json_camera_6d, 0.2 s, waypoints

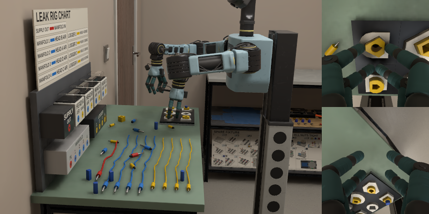R -25 -88 2099, -2 97 25, 76 -15 63, 34, tips 19 -25 131, 19 25 131, -19 25 131, -19 -25 131. L 57 38 1850, -15 96 25, 8 -24 97, 30, tips 19 22 131, 19 -24 131, -19 -9 127, -19 8 127. Base. Camera 542, 2 -97 -25
{"right": {"position": [-0.025, -0.088, 2.099], "rotation": [-0.649, -0.204, 0.733, 0.761, -0.151, 0.631], "gripper": 0.034, "thumb": [0.019, -0.025, 0.131], "index": [0.019, 0.025, 0.131], "middle": [-0.019, 0.025, 0.131], "ring": [-0.019, -0.025, 0.131]}, "left": {"position": [0.057, 0.038, 1.850], "rotation": [-0.985, -0.168, 0.037, 0.077, -0.240, 0.968], "gripper": 0.030, "thumb": [0.019, 0.022, 0.131], "index": [0.019, -0.024, 0.131], "middle": [-0.019, -0.009, 0.127], "ring": [-0.019, 0.008, 0.127]}, "base": [0.000, 0.000, 0.000]}

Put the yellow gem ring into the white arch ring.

{"right": {"position": [-0.025, -0.088, 2.099], "rotation": [-0.649, -0.204, 0.733, 0.761, -0.151, 0.631], "gripper": 0.034, "thumb": [0.019, -0.025, 0.131], "index": [0.019, 0.026, 0.131], "middle": [-0.019, 0.025, 0.131], "ring": [-0.019, -0.024, 0.131]}, "left": {"position": [0.058, 0.020, 1.828], "rotation": [-0.987, -0.160, 0.012, 0.051, -0.240, 0.969], "gripper": 0.043, "thumb": [0.019, 0.028, 0.131], "index": [0.019, -0.031, 0.131], "middle": [-0.019, -0.023, 0.130], "ring": [-0.019, 0.023, 0.130]}, "base": [0.000, 0.000, 0.000]}
